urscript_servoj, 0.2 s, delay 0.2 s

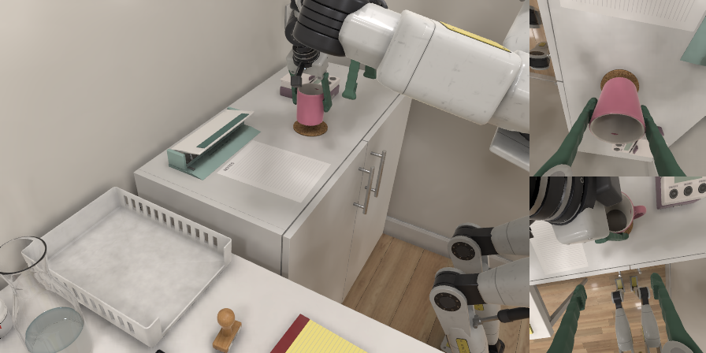R joints 163 -5 -106 91 -70 36 -173, 511 45 983, 0 0 -100, 0 -100 0, 124. L joints 142 14 -107 82 -59 23 76, 650 22 887, 0 -34 -94, 100 3 -1, 78. Torso joints 292. Camera 170 1057 1469, 42 -68 -60, -85 -52 0
servoj([2.8392, -0.0884, -1.8496, 1.5892, -1.2152, 0.6265, -3.0110]) # right
rq_move(0) # right
servoj([2.4796, 0.2487, -1.8617, 1.4388, -1.0378, 0.4048, 1.3287]) # left
rq_move(94) # left
set_torso([0.292])

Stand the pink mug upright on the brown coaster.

servoj([2.8397, -0.0865, -1.8479, 1.5923, -1.2151, 0.6255, -3.0092]) # right
servoj([2.4486, 0.2436, -1.8640, 1.4367, -1.0204, 0.3750, 1.3262]) # left
rq_move(127) # left
